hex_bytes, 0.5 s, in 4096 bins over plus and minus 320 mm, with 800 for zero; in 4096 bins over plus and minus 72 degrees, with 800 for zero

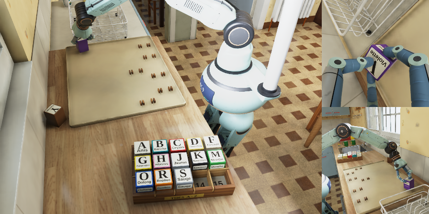R -415 677 1252, -34 77 54, 41 64 -65, 33, tips 0 -12 139, 30 7 144, -30 7 144. Base. Camera 764, 0 68 73, 100 0 0

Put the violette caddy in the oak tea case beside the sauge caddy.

80E7E75837DE816839E398007EE8117F97FE7FA8067FE7FA800800800
